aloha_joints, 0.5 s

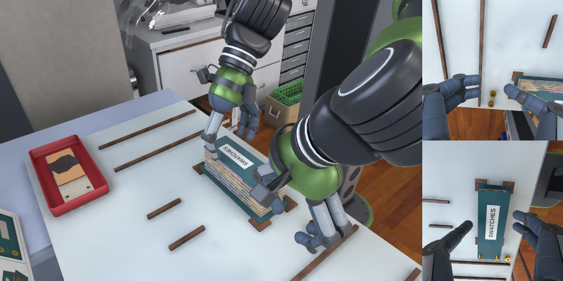R joints -46 12 69 -29 -51 -132, 461 117 104, 0 0 -100, -98 -18 1, 69, tips 0 -44 145, 12 43 146, -12 43 147. L joints 21 15 66 37 -95 68, 515 315 103, 0 0 -100, 0 -100 0, 34, tips 0 26 129, 12 -25 131, -12 -25 131. Torso joints 783. Base. Camera 749 465 446, -46 -66 -60, -81 59 -3
[0.362, 0.258, 1.143, 0.648, -1.664, 1.184, 0.27, 0.000, 0.026, 0.129, 0.012, -0.025, 0.131, -0.012, -0.025, 0.131, -0.807, 0.213, 1.209, -0.503, -0.893, -2.302, 0.55, 0.000, -0.044, 0.145, 0.012, 0.043, 0.146, -0.012, 0.043, 0.147, 0.783, 0.000, 0.000, 0.000]

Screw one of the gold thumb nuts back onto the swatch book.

[0.364, 0.288, 1.013, 0.644, -1.583, 1.122, 0.27, 0.000, 0.027, 0.130, 0.012, -0.025, 0.131, -0.012, -0.025, 0.131, -0.807, 0.238, 1.089, -0.545, -0.810, -2.238, 0.55, 0.000, -0.044, 0.145, 0.012, 0.043, 0.146, -0.012, 0.043, 0.147, 0.812, 0.000, 0.000, 0.000]
